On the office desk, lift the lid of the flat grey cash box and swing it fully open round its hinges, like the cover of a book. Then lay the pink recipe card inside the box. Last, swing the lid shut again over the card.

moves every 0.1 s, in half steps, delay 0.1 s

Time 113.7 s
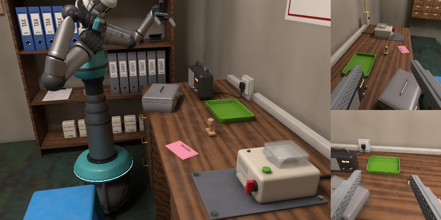C523 R459543550590539519518506402080e383581522 L502547673527529408406487468080e439579728

hold
R507498505500498502500
R520494516502494504495
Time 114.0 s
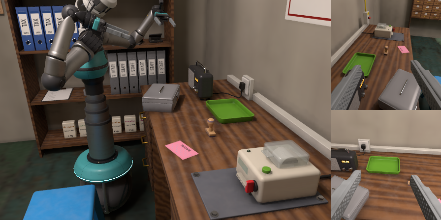C523 R459543550590540519518506402080e383581522 L502547673527529408406487468080e439579728

R539490530505490508500
R557486546505484511496
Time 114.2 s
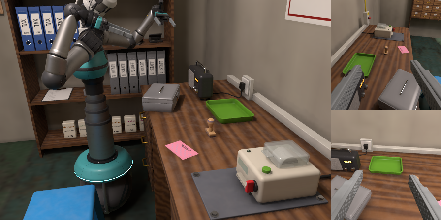C523 R462542553588541522521508403075e384579521 L502547673527528408406487468080e439579728

R571490559507478513500
R577498564510474515496
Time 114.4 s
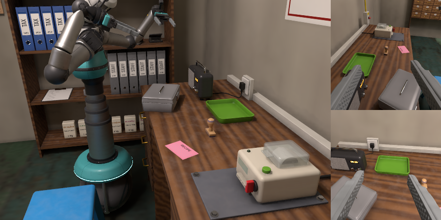C523 R471541560583546532529512405071e393569516 L502547673527529408406487468080e439579728

R575508562510474517500
R571518561510472519496
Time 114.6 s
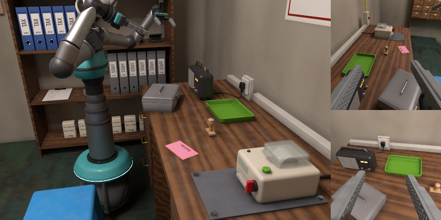C523 R477541565578549539536516408067e396566515 L502547673527529408406487468080e439579728

R567528557510472519500
R562536556512472517496
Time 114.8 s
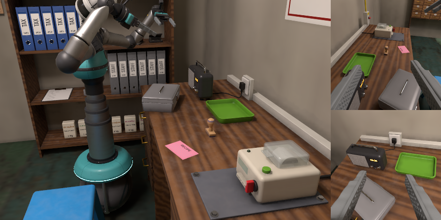C523 R486545573567554551545524414063e407559514 L502547673527529408406487468080e439579728

R556544552512472517500
R551552547510472517496
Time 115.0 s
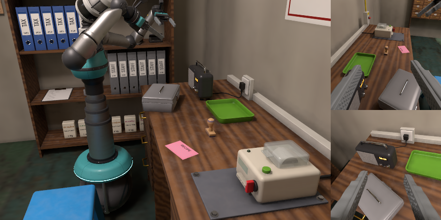C523 R491548578560555558551530419059e410558514 L502547673527529408406487468080e439579728

R547558545510472519500
R543564546510472519497
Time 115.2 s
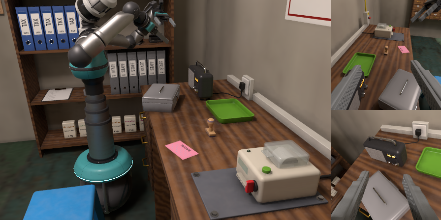C523 R497554583550557566557536426055e416556514 L502547673527529408406487468080e439579728

R539572544510472519500
R535578540512472519500
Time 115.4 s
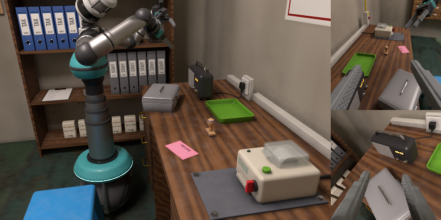C523 R501561588538557573561543434052e422554515 L502547673527529408406487468080e439579728

R530584537512472517500
R528588535510474517500
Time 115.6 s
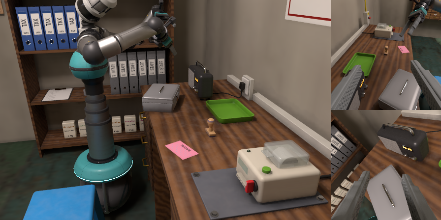C523 R505570592525556579564551443052e429554517 L502547673527529408406487468080e439579728

R524590534508474517500e568506529
R521594530508474517503e572512534
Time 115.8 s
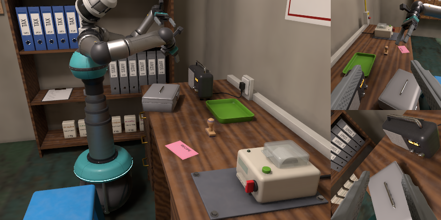C523 R508582597510554583566559453052e440555521 L502547673527529408406487468080e439579728

R519596528510474517500e571518539
R515600529510476517500e572532548
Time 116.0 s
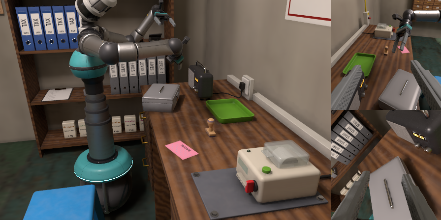C523 R510590599502552585567563460055e444556523 L502547673527529408406487468080e439579728

R513596527508476515496
R511598523508476515500
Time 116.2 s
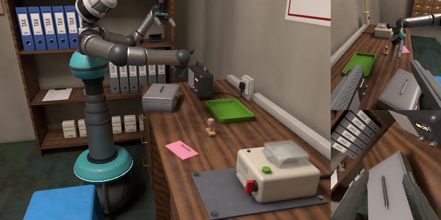C523 R512603603488548587565570471052e455562532 L502547673527529408406487468080e439579728

R510594521507478513500
R510590519507480513500
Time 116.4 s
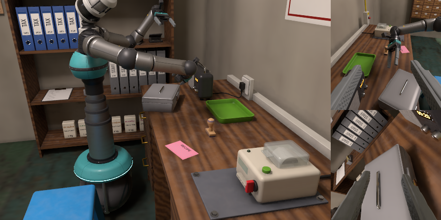C523 R512611605480545587564573477051e459565536 L502547673527529408406487468080e439579728

R508572515505484511500
R507552511503488508500
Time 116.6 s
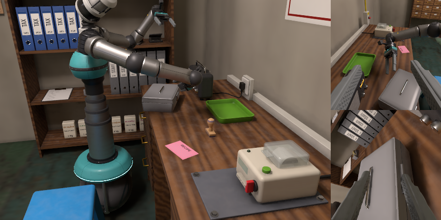C523 R513620607471541586562577484051e466571545 L502547673527529408406487468080e439579728

R507528505500494504500
R502512502
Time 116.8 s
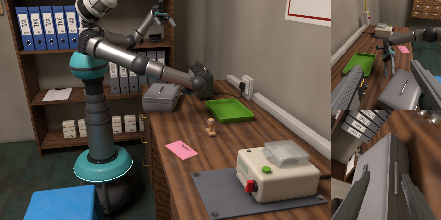C523 R514625608467539586560579487051e470576554 L502547673527529408406487468080e439579728

hold
hold
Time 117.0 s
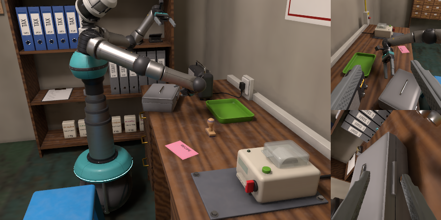C523 R514625608466539585560579487051e471577557 L502547673527529408406487468080e439579728

R502500500500500500500
hold
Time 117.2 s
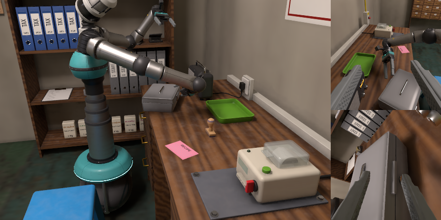C523 R514625608466540585560579487051e471577557 L502547673527529408406487468080e439579728

hold
hold
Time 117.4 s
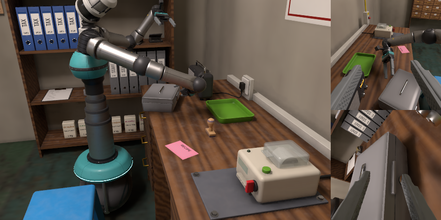C523 R514625608466540585560579487051e471578557 L502547673527529408406487468080e439579728

R494508499
R488518499
R484520500
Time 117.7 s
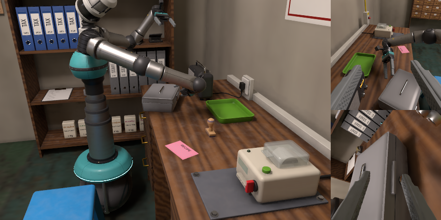C523 R513626608466540585560579487051e470578556 L502547673527528408406487468080e439579728

R480514502
R482506502
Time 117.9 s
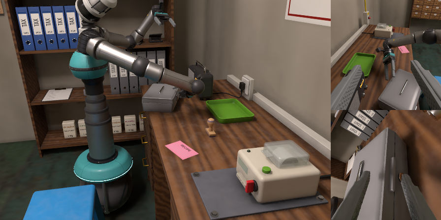C523 R512628608466540585560579487051e470579555 L502547673527529408406487468080e439579728

R486500502500500500497
R494490503500498500500
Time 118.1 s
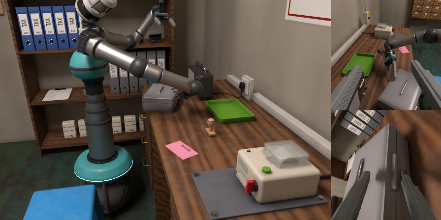C523 R510629608466540585560579487051e468578552 L502547673527528408406487468080e439579728

R500478502498496498497
R498460500494492497500
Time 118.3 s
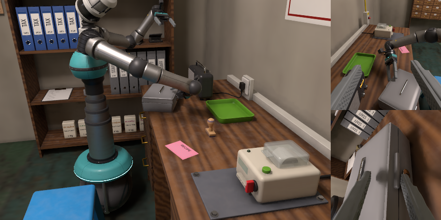C523 R509628608466540585560579487047e468577551 L502547673527529408406487468080e439579728

R488446501490488497497
R476436503487486495500
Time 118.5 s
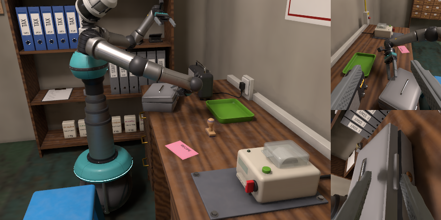C523 R509623608464543583562577487044e468573549 L502547673527529408406487468080e439579728

R464428506485482494497e488438467
R453422507483482494500
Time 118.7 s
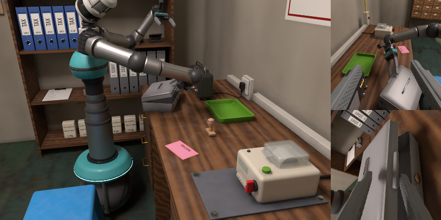C523 R507618609461547580564576486044e467570547 L502547673527528408406487468080e439579728

R447422510481482494497
R439434511481482494500
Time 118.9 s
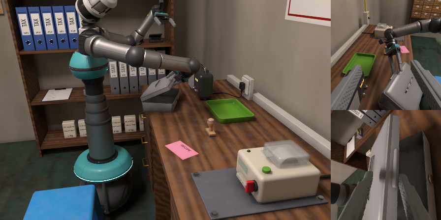C523 R502610609458553574567573486041e466563543 L502547673527528408406487468080e439579728

R429446514481482496497
R417462517481482496500
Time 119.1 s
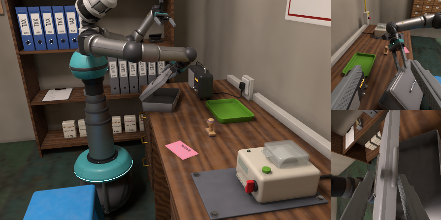C523 R494601611454561565570570485036e463556539 L502547673527528408406487468080e439579728

R411476518481482494497
R407486518479482494500
